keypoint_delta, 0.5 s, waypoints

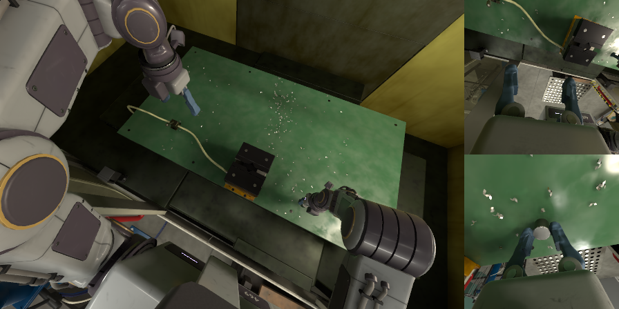R 314 689 42, 0 100 0, 89 0 -45, 25. L -126 302 250, 0 100 0, 89 0 -45, 72. Base. Camera 718, 0 93 36, 100 0 0

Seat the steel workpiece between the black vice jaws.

R489457506524499488479499511 B500500500
